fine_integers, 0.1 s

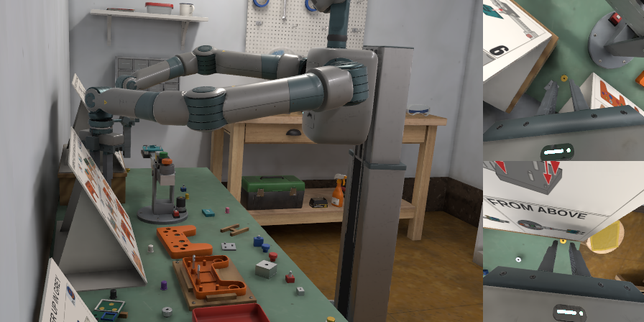R 756 -265 73, 0 0 -100, 21 -98 0, 30. L 761 210 72, 0 0 -100, -84 54 0, 30. Base. Camera 491 1651 503, -9 -97 -22, -100 8 6
75594,-26526,7289,31234,3363,3,2994,76138,20956,7223,15064,-27548,-13,3030,0,0,0

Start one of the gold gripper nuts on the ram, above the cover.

75588,-26510,7299,31239,3364,6,2994,75988,21020,6008,15056,-27568,4,3030,1,8,-4
